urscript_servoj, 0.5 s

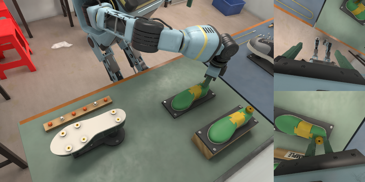R joints 137 10 -111 71 -70 77 41, 594 -44 90, 0 0 -100, -26 97 0, 25. L joints 139 31 -60 118 -56 115 -81, 343 129 322, 0 0 -100, 0 -100 0, 110. Torso joints 330. Base. Camera 735 -699 738, -40 47 -79, 72 70 5
servoj([2.3854, 0.1681, -1.9447, 1.2378, -1.2244, 1.3479, 0.7194]) # right
rq_move(197) # right
servoj([2.4297, 0.5397, -1.0425, 2.0544, -0.9781, 2.0086, -1.4199]) # left
rq_move(0) # left
set_torso([0.330])
set_base([0.000, 0.000, 0.0000])

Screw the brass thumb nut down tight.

servoj([2.4595, 0.1416, -2.0727, 1.2568, -1.1050, 1.2671, 1.8876]) # right
rq_move(255) # right
servoj([2.4309, 0.5396, -1.0419, 2.0557, -0.9767, 2.0082, -1.4181]) # left
set_base([0.000, 0.000, 0.0001])
